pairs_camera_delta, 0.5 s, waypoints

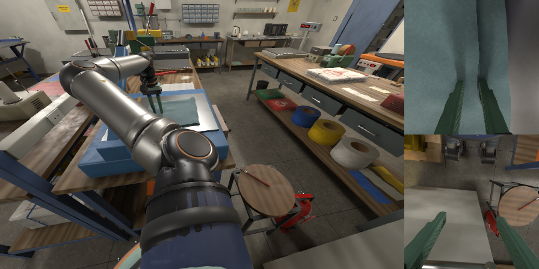R 297 141 121, 0 74 67, -17 -66 73, 80. L -226 -120 690, 2 74 68, -99 8 -6, 23. Camera 1351, 0 -74 -67

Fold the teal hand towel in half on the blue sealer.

R: position x=+0 y=-1 z=+0 | L: position x=+8 y=+2 z=+3 rotation rx=-0.4 ry=+0.0 rz=-0.1 grip=-17
